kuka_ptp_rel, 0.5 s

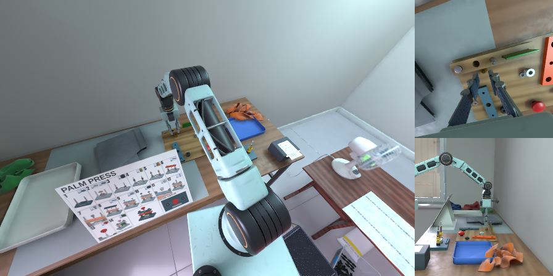R joints -16 60 5 67 -5 54 12, 627 200 72, 0 0 -100, 16 -99 0, 29. Torso joints 406. Base. Camera -6 119 736, 62 -13 -78, -21 -98 0

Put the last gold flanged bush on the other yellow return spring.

PTP_REL {A1 -0.12, A2 1.58, A3 -0.09, A4 -0.41, A5 -0.05, A6 -1.16, A7 0.07}
